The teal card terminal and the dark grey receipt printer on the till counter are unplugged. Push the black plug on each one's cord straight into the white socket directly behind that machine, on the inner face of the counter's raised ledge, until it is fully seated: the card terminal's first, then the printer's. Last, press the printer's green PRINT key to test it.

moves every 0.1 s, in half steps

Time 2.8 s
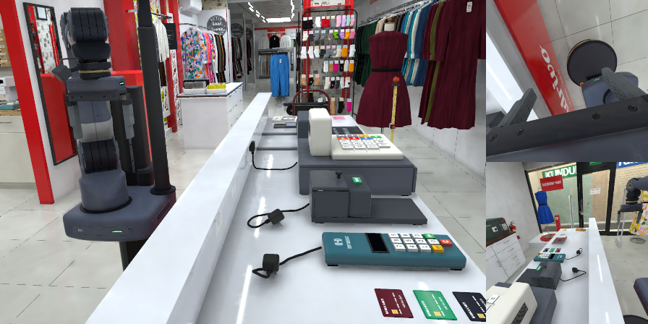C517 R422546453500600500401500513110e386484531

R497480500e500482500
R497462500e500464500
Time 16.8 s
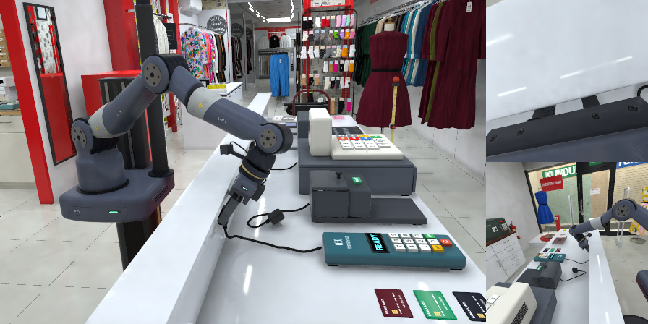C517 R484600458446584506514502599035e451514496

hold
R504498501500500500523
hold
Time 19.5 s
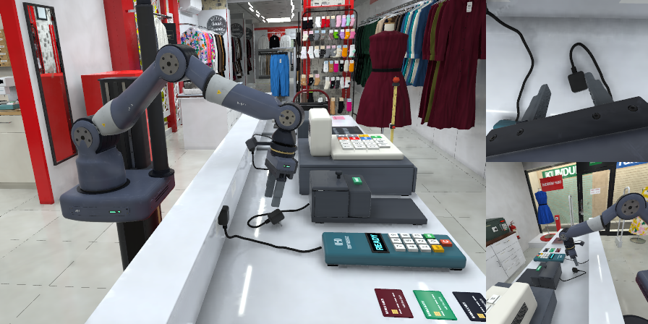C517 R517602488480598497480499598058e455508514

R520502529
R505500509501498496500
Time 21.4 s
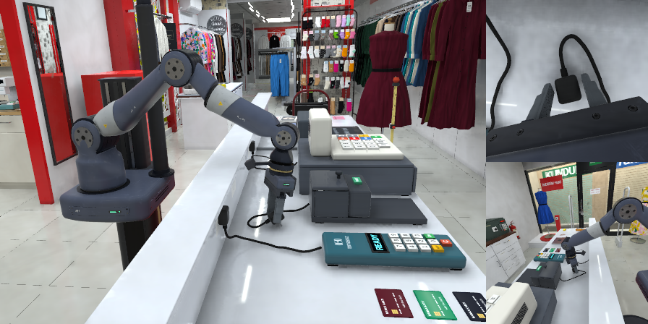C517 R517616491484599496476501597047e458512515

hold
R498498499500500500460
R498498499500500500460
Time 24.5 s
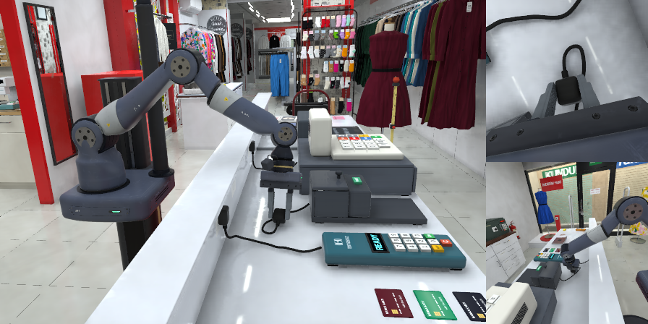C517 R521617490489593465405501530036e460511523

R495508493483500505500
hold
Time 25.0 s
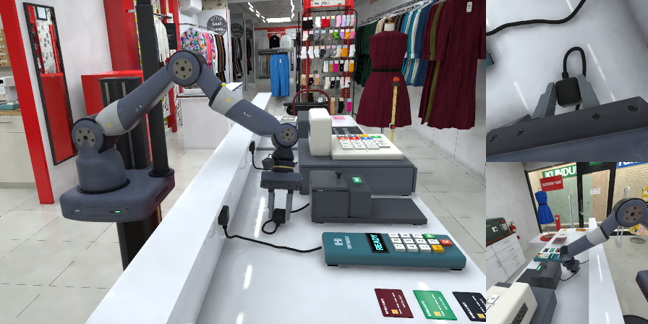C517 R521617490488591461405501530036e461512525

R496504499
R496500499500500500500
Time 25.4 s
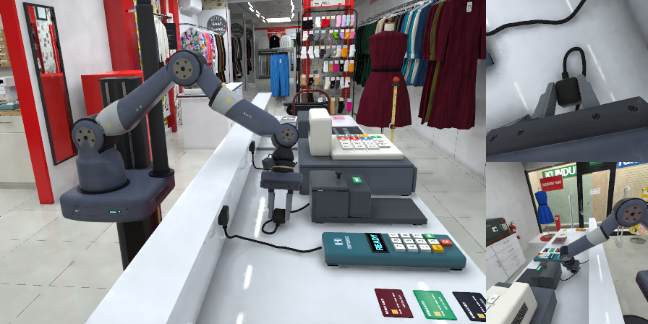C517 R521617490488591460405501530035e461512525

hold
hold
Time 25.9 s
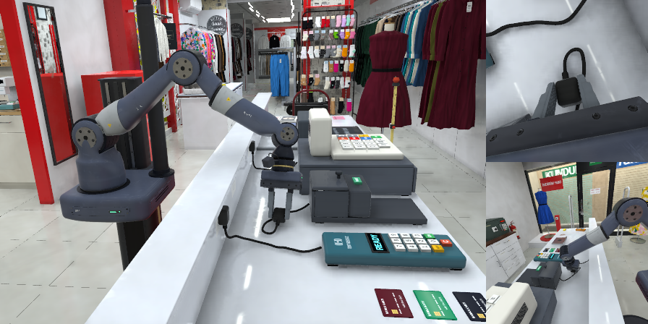C517 R521615490488591460405500530035e460511525

R503450502508486509500
R496454512514470521500
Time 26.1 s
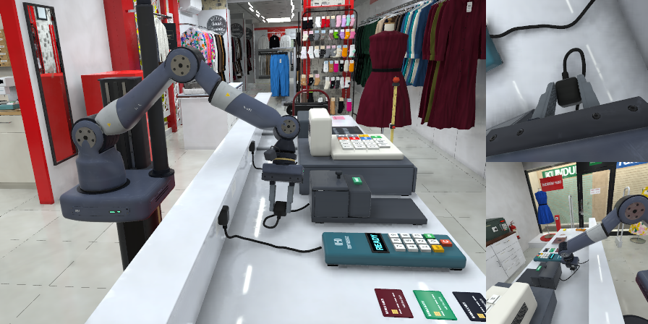C517 R522610490487592462403497526035e459509525

R487470523522456530500
R481486531528448535500
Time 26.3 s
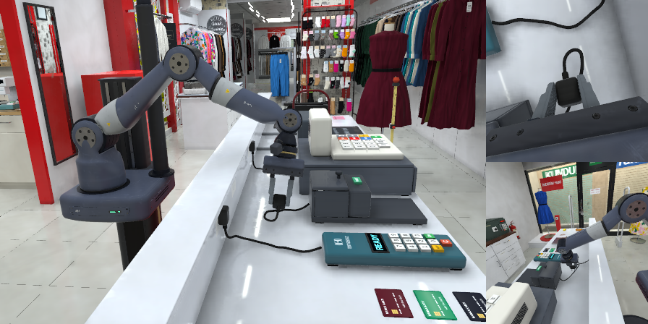C517 R521606492483593467402485509035e458509525

R477494533531444538500
R477496535534442535500
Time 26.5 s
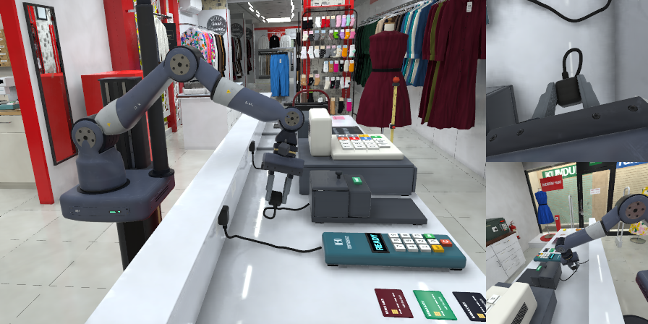C517 R519606496476593473405472486035e459510525

R477496535536442531500
R477496535539444531500
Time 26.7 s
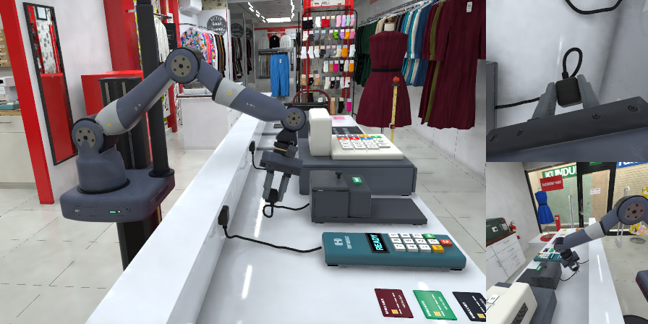C517 R516605500470593480415465462035e460510525

R478494534542444528500
R478494534543444526500
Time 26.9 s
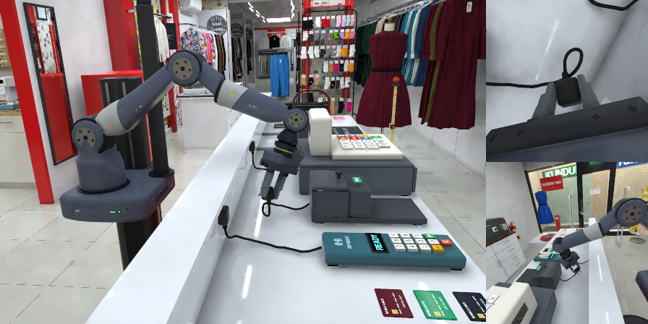C517 R514605504464592487429464440035e461512524

R477494535545444523500
R477494535547444522500
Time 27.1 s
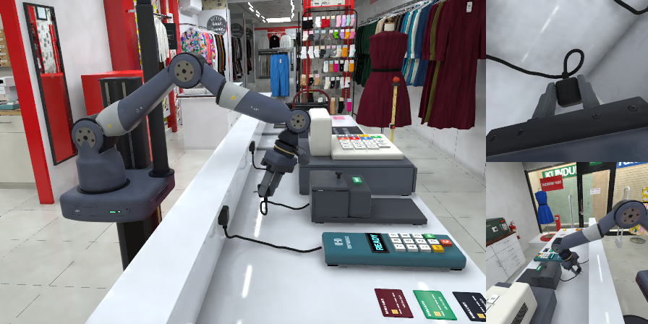C517 R512605507457590494447470421035e462514524

R475492534549446519500
R474494533548450517500
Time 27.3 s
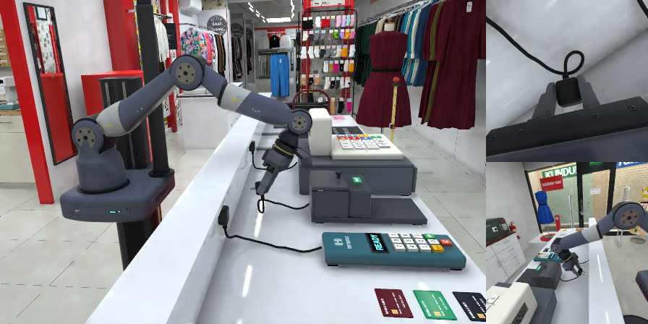C517 R510604511452588501466483408035e462515524

R473494524537462511500
R474494517525476507500
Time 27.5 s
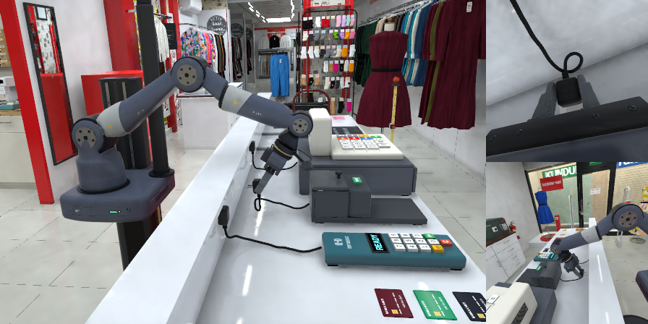C517 R507604514447585506481495402035e463516524

R481496511513488503500
hold
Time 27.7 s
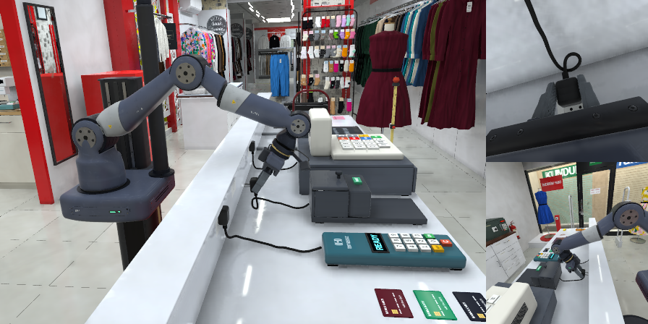C517 R506603515446584508486501401035e462515524

hold
R496498499500500503500
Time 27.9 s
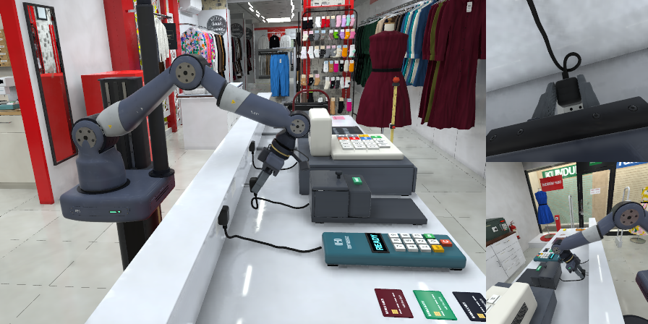C517 R506603516446584508487501401035e462515524

hold
hold
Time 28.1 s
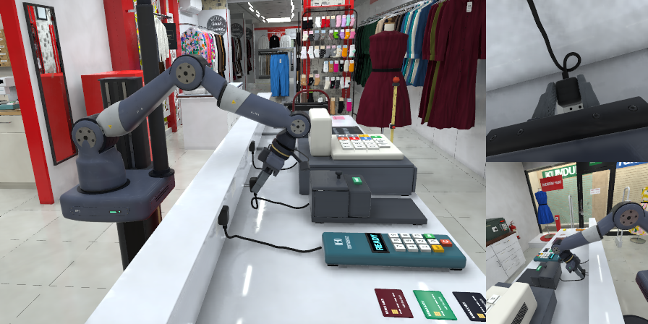C517 R505603515446584508487501401035e462515524

R479492504499500507500
R464484507498498512500
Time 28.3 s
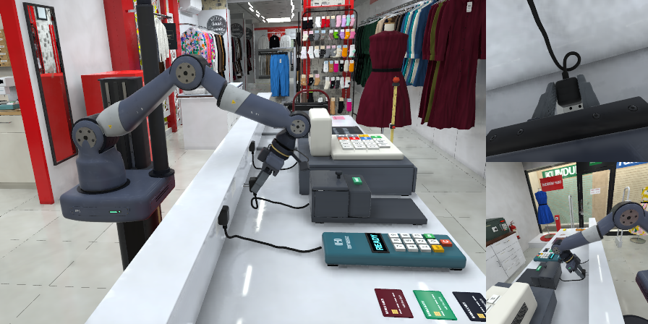C517 R504603516445583508487501401035e462514524

R459486506500498510500
R463492504
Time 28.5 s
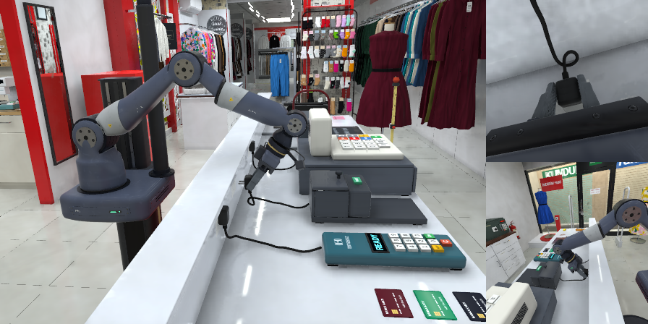C517 R501601516443582507488501401035e461512525

R468496502
R470496502
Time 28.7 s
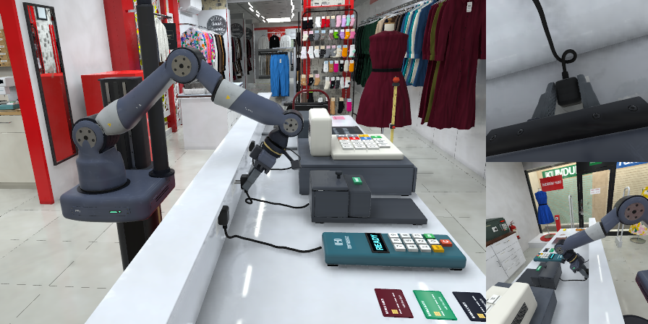C517 R498601517442581508488501401035e459510525

R472498503
R470500502
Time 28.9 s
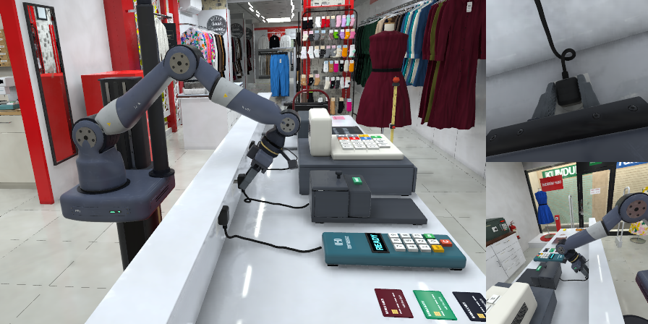C517 R496601517442581508488501401035e458508525

R470502502
R468504502
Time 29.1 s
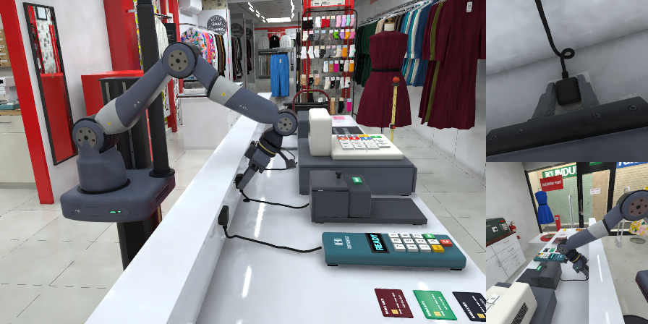C517 R495600517443582507488501401035e457506525

R465504503
R459506503
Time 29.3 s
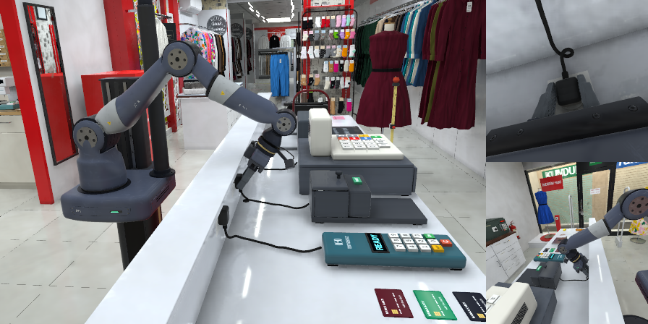C517 R494600517443582507488501401036e456505525

hold
hold
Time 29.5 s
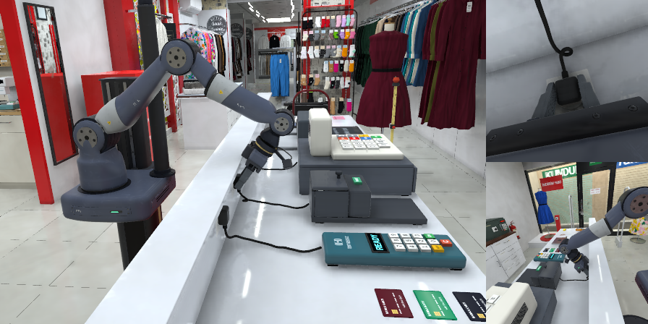C517 R493601518443582507488500401036e456504525

hold
R483504502
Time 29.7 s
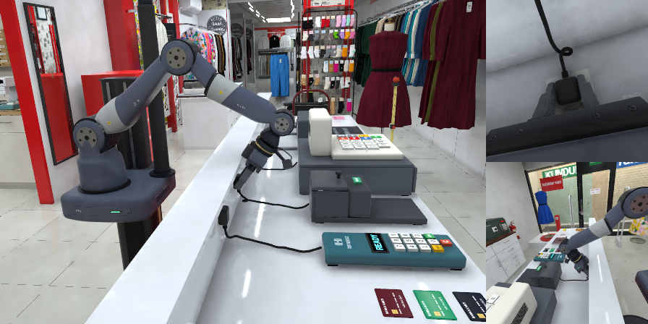C517 R493601518442581507488501401035e456504525

R493502499
R498502499
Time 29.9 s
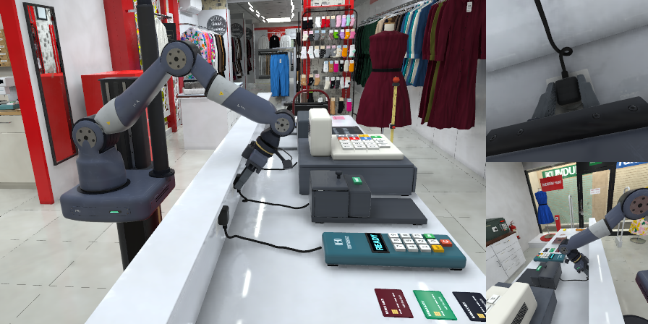C517 R493601518442581508488501401035e456505525

R504500498
hold
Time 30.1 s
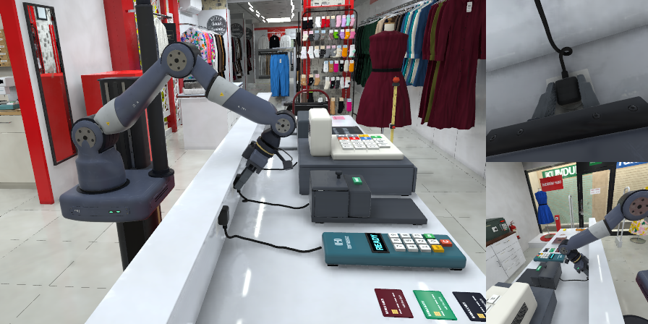C517 R493601518441580508488501401035e457507525

hold
R504500498500500500523
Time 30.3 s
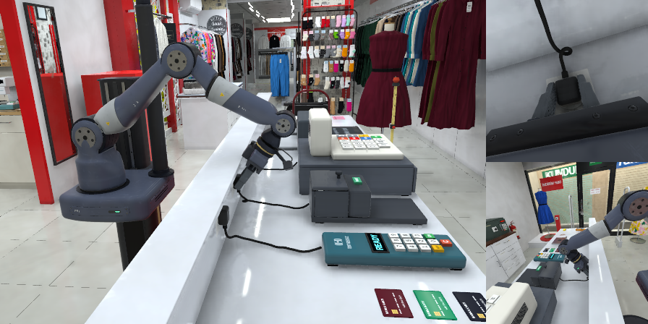C517 R493601518441580508488501401035e457507525

hold
R504500498
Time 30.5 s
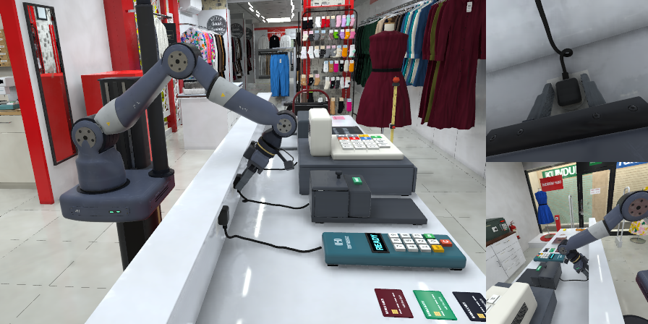C517 R494601517441580508488501401050e457507525

hold
hold
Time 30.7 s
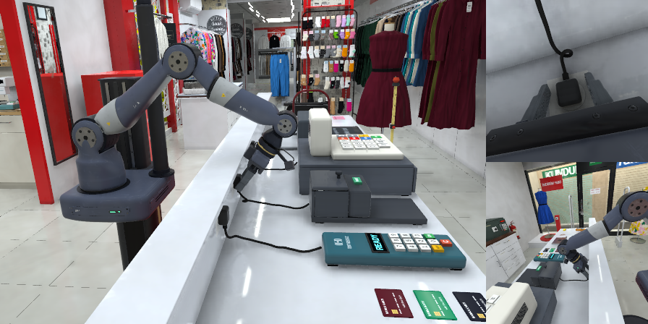C517 R494601517441580508488501401058e458507525

hold
R500500500
R512496497
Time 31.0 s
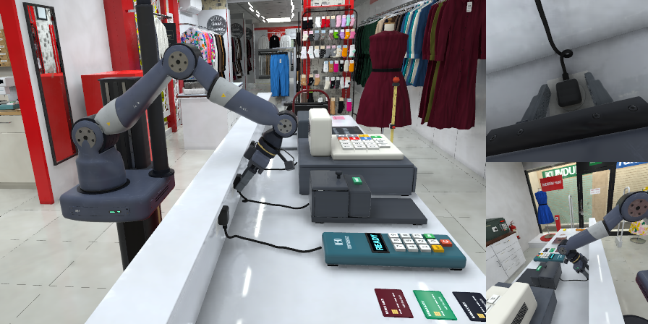C517 R494601517441580508488501401058e458507525

R528494497
R537492496
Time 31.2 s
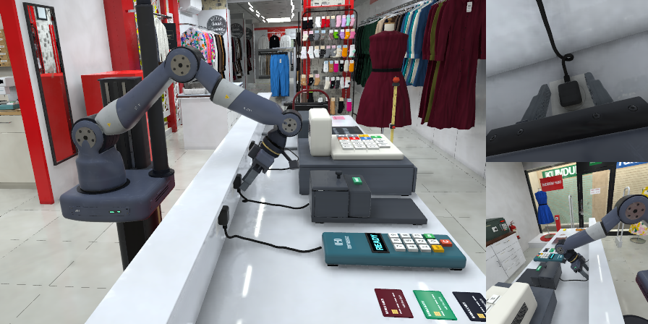C517 R498600517441580508488501401058e459510525

R534492496
R520494498
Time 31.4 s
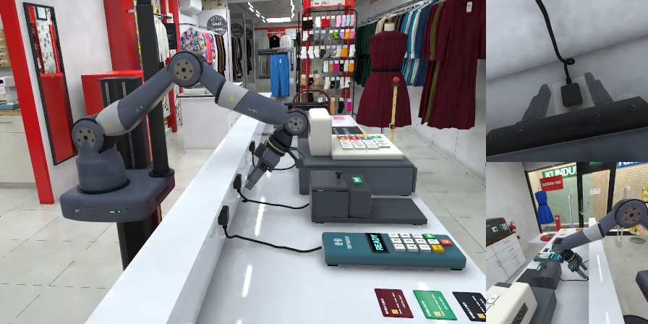C517 R502599516441580508488501401058e461513525

hold
hold
hold
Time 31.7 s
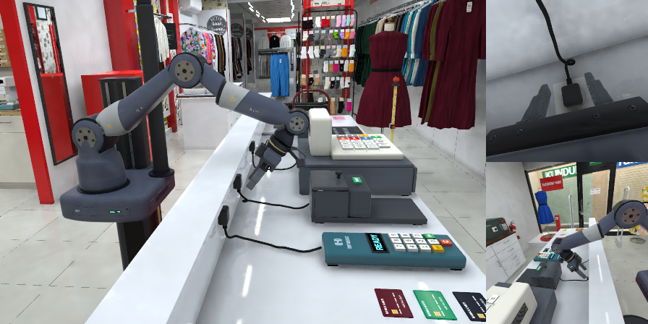C517 R502599516441580508488501401058e461513525

R524492496498500493460
R552484493498500483460
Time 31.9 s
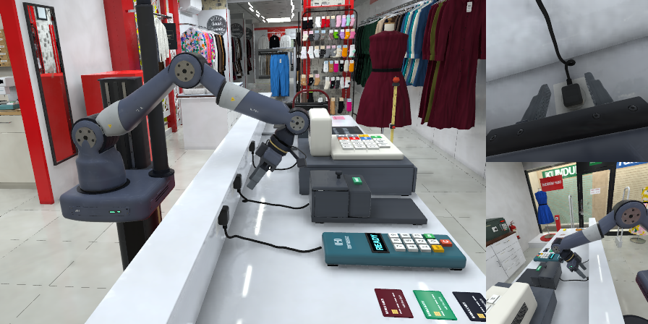C517 R504599516442581507488500401055e462514525

R570474492497500472460
R581466491495502461460
